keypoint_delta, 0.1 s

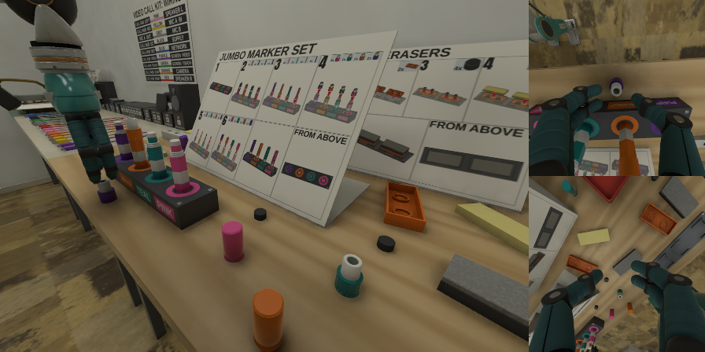R 313 -38 168, 1 100 0, 2 0 -100, 39, tips 0 -29 145, 12 28 146, -12 28 146. L -284 141 343, 0 100 0, -69 0 73, 40, tips 0 29 146, 12 -28 147, -12 -28 147. Base. Head 40 25. Camera 204, 0 42 91, 100 0 0

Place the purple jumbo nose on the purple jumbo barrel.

R500500500500500505500500496t500500500i500500500m500500500 L500502500497500504503501497t500500500i500500500m500500500 B500500500 E499500
